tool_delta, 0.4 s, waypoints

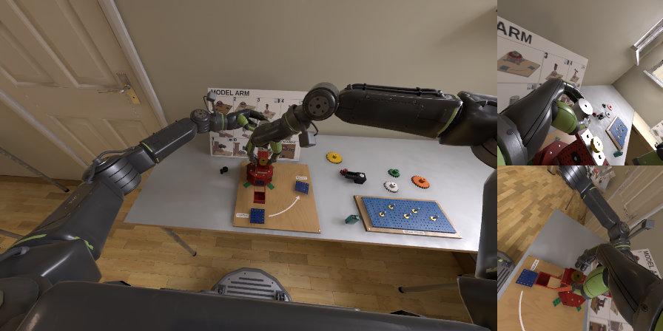R 42 376 331, -2 100 -2, -97 -2 24, 30, tips 15 24 124, 24 69 125, 6 70 125, -10 40 66, -22 39 59. L 54 376 491, 88 24 -41, -42 0 -91, 32, tips 15 -23 124, 24 -70 125, 6 -70 125, -10 -43 56, -22 -42 51. Base. Head 5 50. Camera 1395, 0 77 63, 100 0 0

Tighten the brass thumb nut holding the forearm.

R501500501500499408501t501501500i500501500m500500500r500500499l500500500 L500501500500500500485t501479494i499508498m500508498r500500500l501501501 B500500500 E499500
